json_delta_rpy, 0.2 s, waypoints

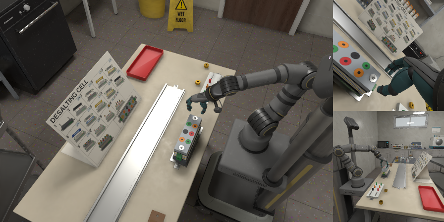R 343 88 131, 0 2 -100, 100 0 0, 42, tips 13 12 105, 20 67 105, 5 67 105. Base. Camera 189 754 1033, 24 -54 -80, -92 -40 0

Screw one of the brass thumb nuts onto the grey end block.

{"arm": {"position": {"x": 11.3, "y": -62.6, "z": 5.1}, "rotation": {"roll": -0.3, "pitch": 0.0, "yaw": -0.8}, "thumb": {"thumb_x": 0.2, "thumb_y": 0.5, "thumb_z": 0.0}, "index": {"index_x": 0.0, "index_y": 0.1, "index_z": 0.0}, "middle": {"middle_x": 0.0, "middle_y": -0.2, "middle_z": 0.0}}, "base": {"forward": 0.0, "left": -0.2, "turn_left": 0.0}}
